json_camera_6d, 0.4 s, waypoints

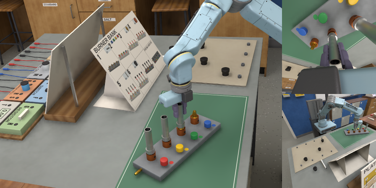R 141 58 1315, 11 85 52, -85 34 -39, 21. Base. Camera 860, -11 -85 -52
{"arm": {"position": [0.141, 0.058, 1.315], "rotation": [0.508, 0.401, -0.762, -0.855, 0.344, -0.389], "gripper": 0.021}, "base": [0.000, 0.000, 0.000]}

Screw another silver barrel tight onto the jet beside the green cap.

{"arm": {"position": [0.142, 0.062, 1.314], "rotation": [0.218, 0.489, -0.845, -0.970, 0.203, -0.133], "gripper": 0.012}, "base": [0.000, 0.000, 0.000]}
